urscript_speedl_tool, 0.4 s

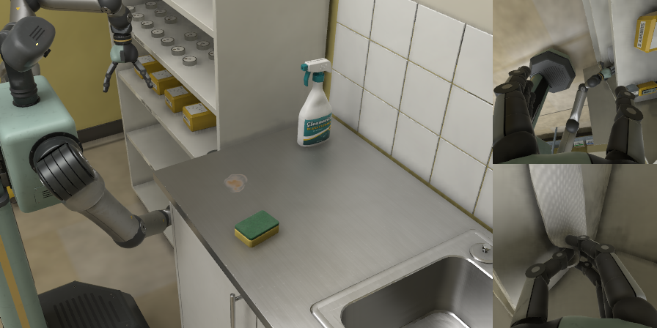R -70 1430 1644, 75 52 41, 37 -84 40, 4, tips 0 -10 145, 23 -5 144, 0 11 149, -23 0 146. L -407 934 1792, 2 99 -14, 100 -1 8, 126, tips 0 76 145, 23 -74 147, 0 -74 147, -23 -74 147. Camera 1875, 0 58 82, 100 0 0

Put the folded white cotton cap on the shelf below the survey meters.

speedl(in_tool([0.001, 0.005, -0.001, 0.00, 0.00, 0.00]), a=5) # right
rq_move(243) # right
set_thumb([0.000, -0.048, 0.011]) # right
set_index([0.000, 0.037, 0.005]) # right
set_middle([0.000, 0.046, 0.007]) # right
set_ring([0.000, 0.045, 0.007]) # right
speedl(in_tool([0.000, 0.000, 0.000, 0.00, 0.00, 0.00]), a=5) # left
rq_move(0) # left
set_thumb([0.000, 0.000, 0.000]) # left
set_index([0.000, 0.000, 0.000]) # left
set_middle([0.000, 0.000, 0.000]) # left
set_ring([0.000, 0.000, 0.000]) # left
